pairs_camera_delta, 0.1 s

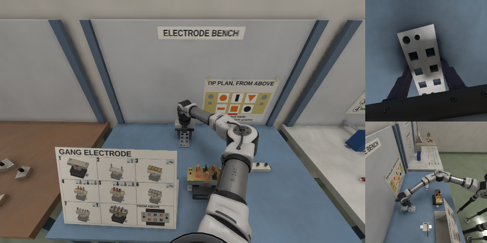R 12 98 861, 0 78 63, 100 3 -4, 58. Base. Camera 630, 0 -78 -63

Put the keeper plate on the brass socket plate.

position x=+0 y=-6 z=-6 grip=-10 | base forward=+0 left=+0 turn_left=+0.0
